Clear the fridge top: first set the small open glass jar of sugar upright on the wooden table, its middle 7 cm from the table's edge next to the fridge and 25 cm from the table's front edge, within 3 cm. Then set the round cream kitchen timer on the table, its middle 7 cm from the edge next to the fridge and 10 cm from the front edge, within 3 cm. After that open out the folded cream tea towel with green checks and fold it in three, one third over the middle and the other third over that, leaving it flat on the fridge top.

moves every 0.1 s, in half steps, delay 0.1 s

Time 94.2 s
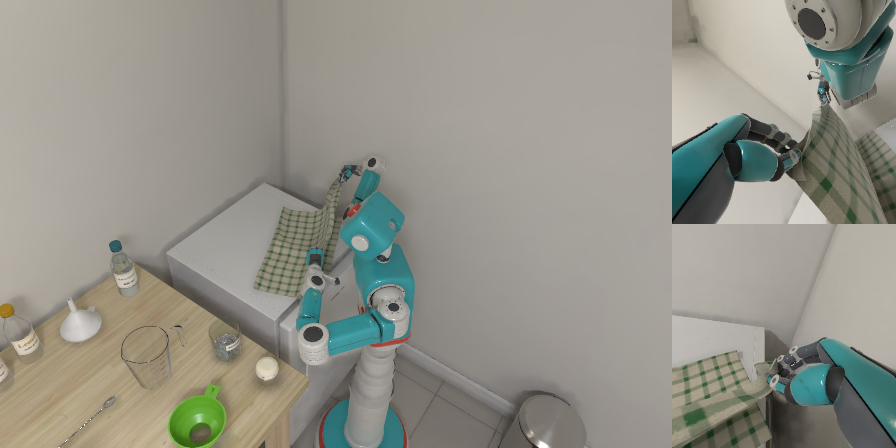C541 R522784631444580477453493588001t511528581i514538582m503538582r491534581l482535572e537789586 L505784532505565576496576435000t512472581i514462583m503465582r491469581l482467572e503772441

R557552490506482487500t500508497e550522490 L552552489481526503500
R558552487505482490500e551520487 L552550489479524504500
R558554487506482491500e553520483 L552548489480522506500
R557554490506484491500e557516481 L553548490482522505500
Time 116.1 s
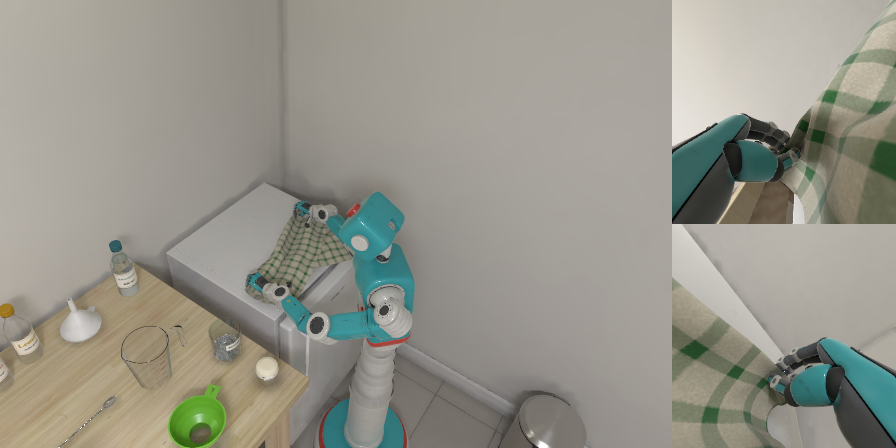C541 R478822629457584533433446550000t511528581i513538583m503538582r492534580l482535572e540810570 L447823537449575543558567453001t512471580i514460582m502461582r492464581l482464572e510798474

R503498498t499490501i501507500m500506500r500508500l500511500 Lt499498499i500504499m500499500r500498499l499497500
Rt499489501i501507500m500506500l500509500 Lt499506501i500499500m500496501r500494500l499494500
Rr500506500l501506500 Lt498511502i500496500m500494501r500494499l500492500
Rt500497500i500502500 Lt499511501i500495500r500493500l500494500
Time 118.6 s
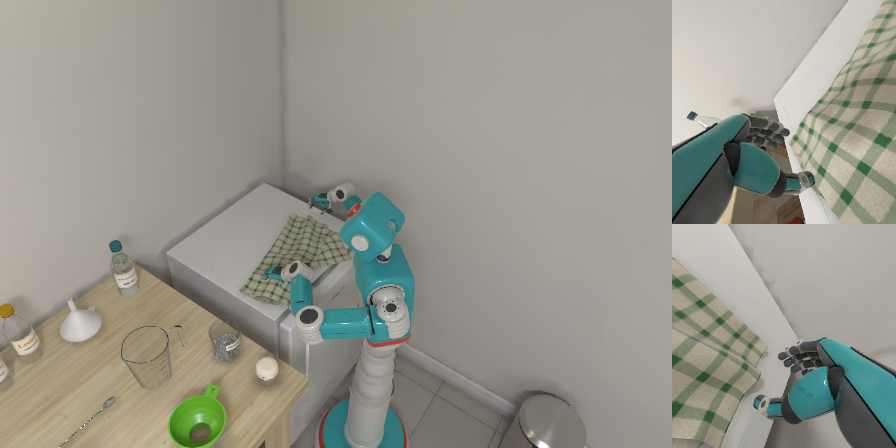C541 R500811624484598508411482543040t510506582i514556583m503556582r492557580l482559572e553799577 L470811531486598515584520450041t510494582i514444583m503444583r492443581l482442572e501778463

R520498494495494489500 L519498497493496488500l500499499
R511498495 L511498498496498493500
Ll500500499
hold
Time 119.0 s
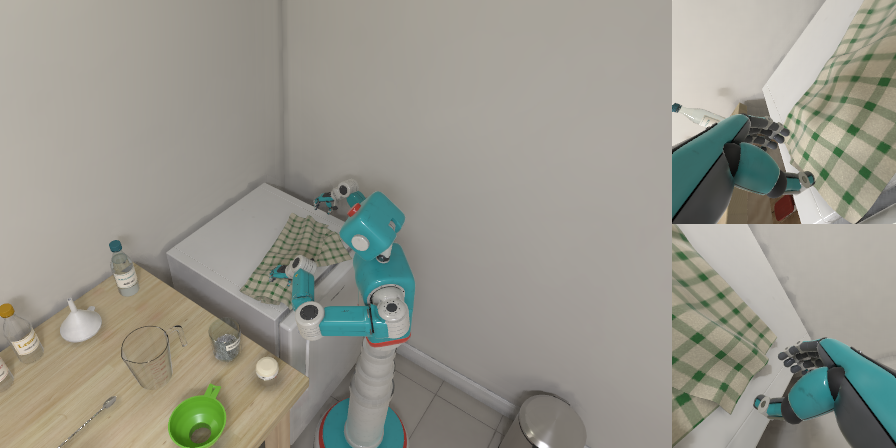C541 R504810623491599504409490540040t510506582i514556583m503556582r492557580l482559572e554798578 L473811531494599510587510451041t510494582i514444583m503444583r492443581l482442572e500777464

Ll500500501
Ll500500501
L503500498500504500500
R503500498 L503500498500508500500l500501500
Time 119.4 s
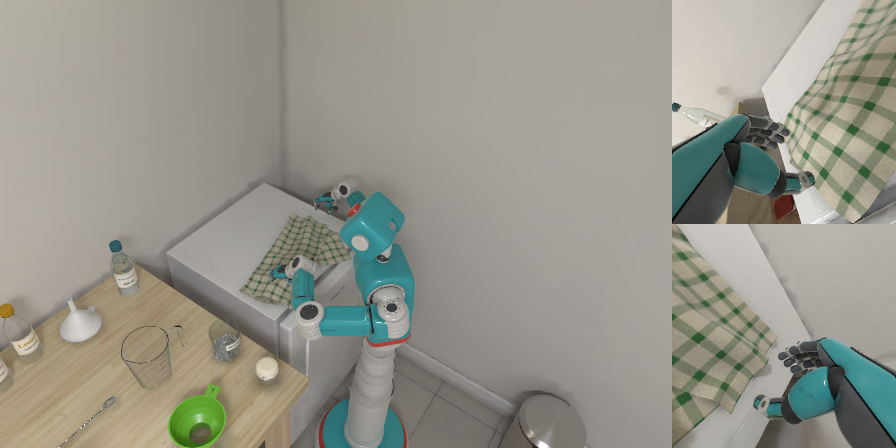C541 R504810623491599504409490540040t510506582i514556583m503556582r492557580l482559572e554798578 L473811531494599510586510450041t510494582i514444583m503444583r492443581l482442572e500777464

R503502498499498498500 L505502497500516500500t500499500i500501500m500501500r500501500l500501500
R501502497 L506504498498526501500l500502500
R501504497499496498500 L508506497498532501500t500497500i500502500l500499499
R501506497 L507506496498536501500t501491499i500505500m500503499l499498499
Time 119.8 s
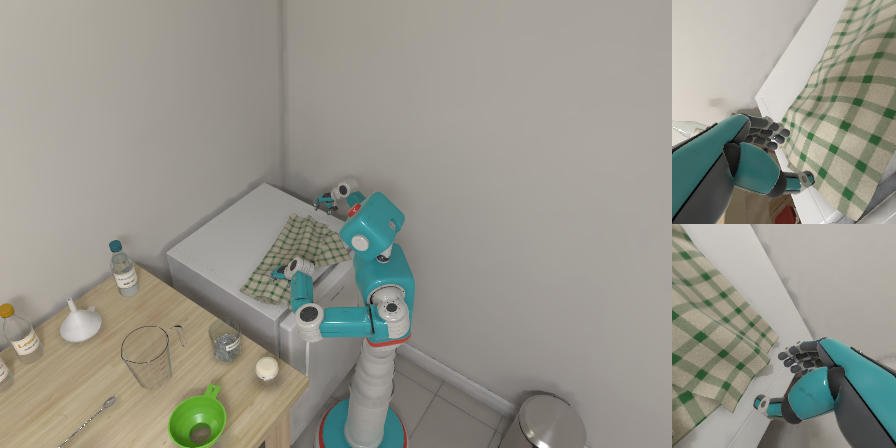C541 R503811623492600504408491539040t510506582i514556583m503556582r492557580l482559572e554798578 L474812531495599510577510436039t510493582i514445583m503444583r492444581l483446573e500778462

R501506497499498498500 L508506497498538501500t500498500i500502500m500501500r500501500l499498499
R502506499499498498500 L508506497498538501500t500502500i500499500l499498499
R502506499499496498500l500498500 L510506496497538499500t500504500i500498500
R501506497 L508506497496538500500
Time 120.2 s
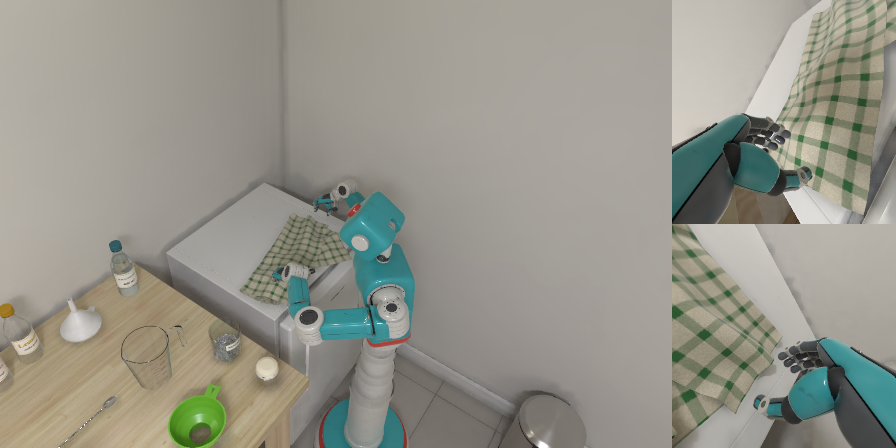C541 R503813623493600503407493537040t510506582i514556583m503556582r492557580l482559572e554798578 L475814530498600509556509418036t510492582i514446583m503445583r492445581l482446573e500778460

R501506497502496499500 L508506497497538502500i500501500m500501500r500501500l500499499e499496503
R502506496501496497500 L508506497498538501500l500499499e499496506
R502506496499496498500i500499500r500499500 L508506497498538501500t500499500l500499499
R501506497499496498500 L508508497498538501500l499498499
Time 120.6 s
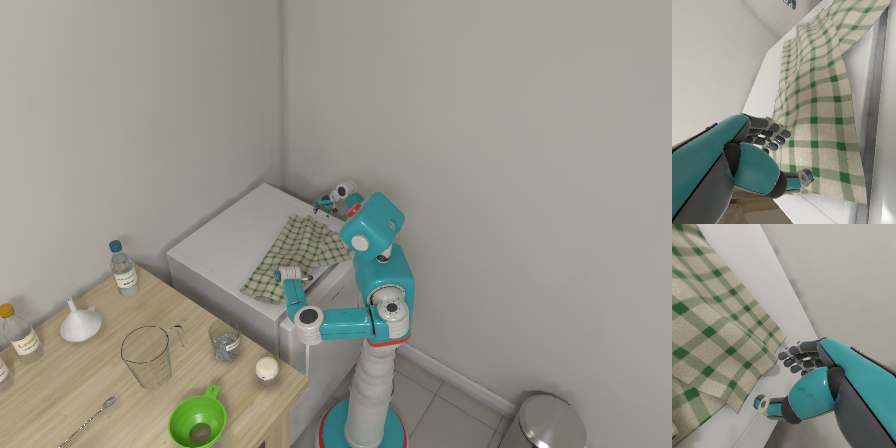C541 R503815622494600502406494534040t510506582i514556583m503556582r492556580l482557572e554798578 L476815530499600507531507405036t510492582i514447583m503446583r492446581l483447573e500777460

R501506497 L508508497498538501500i500501500m500501500r500501500l499499499
R501506497499498498500 L508508497497538502500t500499500l499498499
R501506497499496498500m500499500 L510506496497538502500t500496500i500502500m500501500r500502500l499499499
R501506497499496498500 L511506498496538500500t500490499i500505500m500503499l499498498
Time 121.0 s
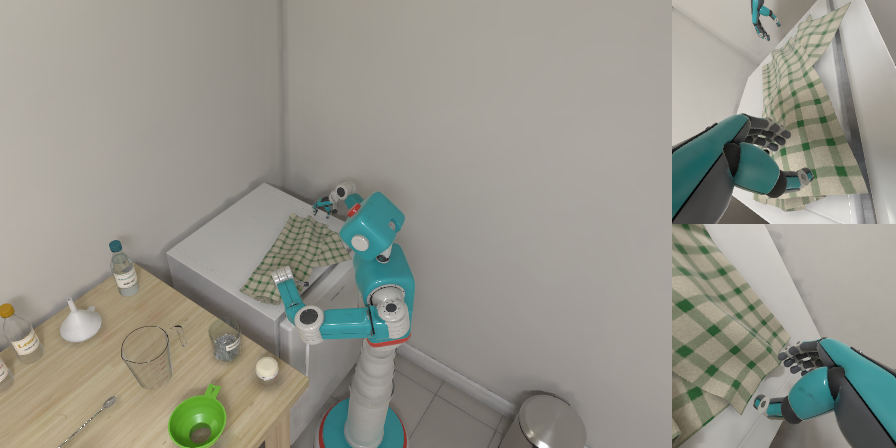C541 R503816622495600502406495533040t510506582i514555583m503556582r492556580l482557572e553798579 L477817530500600506507506400034t510491582i514447583m503447583r492447581l483448574e501779462

R501506497 L509508499497538499500t500497500i500502500m500502500l499499498
R501506497499498498500 L509508499498538501500t500502500i500499500m500501500
R502510496501496497500 L511510498498536501500i500498500
R503516498 L512516497498534501500
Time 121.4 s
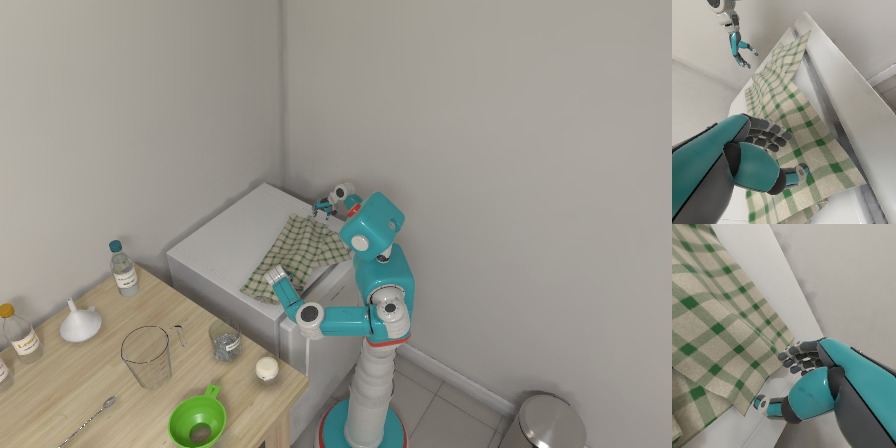C541 R502818622497600501405497530039t510506582i514555583m503555582r492556580l482557572e553798579 L479819530501600503477504403030t510489582i514449583m503449583r492448581l482447572e502781468

R502526499500498500500 L512526497498526501500t500501500
R502536499 L512536497498516501500
R502538496 L510538496498508501500
R502530496 L507532496
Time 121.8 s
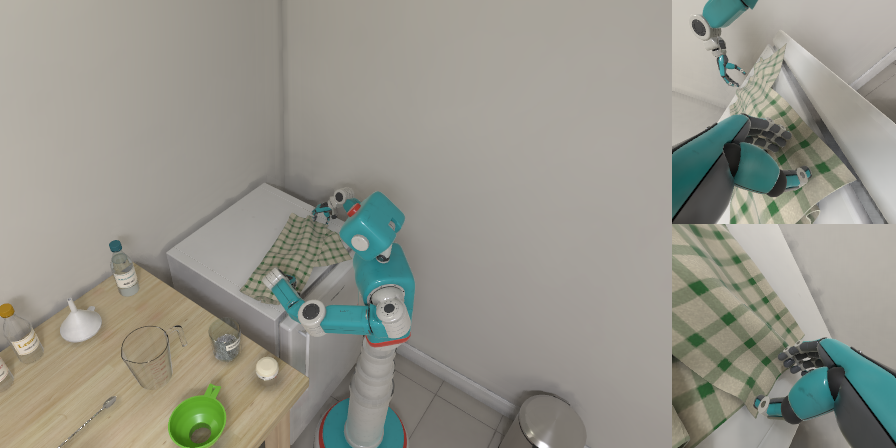C541 R502825622497600501404497529039t510506582i514555583m503555582r492556580l482557572e552800577 L480826530502600502464503407031t510489582i514449583m503449583r492448581l482447572e503785472

R502520496 L505524497
R503514498 L505516497
R502506499 L503508498
L503502498
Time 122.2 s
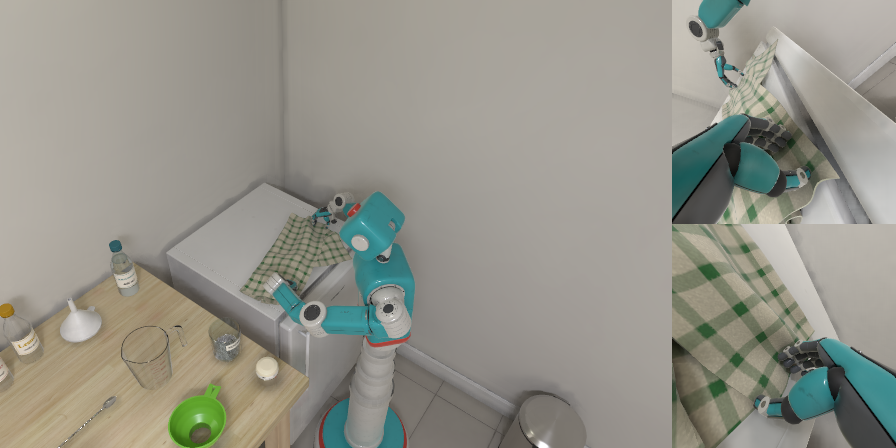C541 R502829622497600501404497529039t510506582i514555583m503555582r492556580l482557572e552802576 L481830530501600502464502407031t510490582i514449583m503449583r492448581l482447572e504786473

hold
hold
Rt500502500i500499500m500499500r500499500l500498500 Lt500496500i500502500m500501500r500507500l500506500
Lt501490499i500505500m500503500
Rt500504500i500498500r500494500l500494500 Lt501488498i500506499m500503499
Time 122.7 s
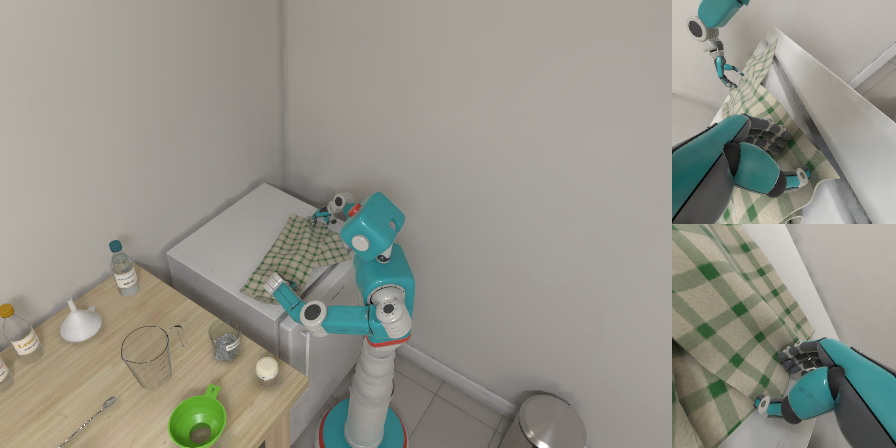C541 R502829622497600501404497529038t510507582i514555583m503555582r492555580l482556572e552801576 L481830530501600502464502407028t510488582i514450583m503450583r492453581l482451572e504786473

Rt501509500i500495500m500498500r500494500 Lt501489498i500506499m500503499r500503500l500503500
Rt501512499i500494500m500497500l500496500 Li500505499m500503500r500503500l500504500
Rt501511499i500494500m500496500r500497500l500497500 Lt500499500i500502500
Rt500509498i500494499m500495499r500496500l500496500 Lt500498500i500503500m500503500r500503500l500503500
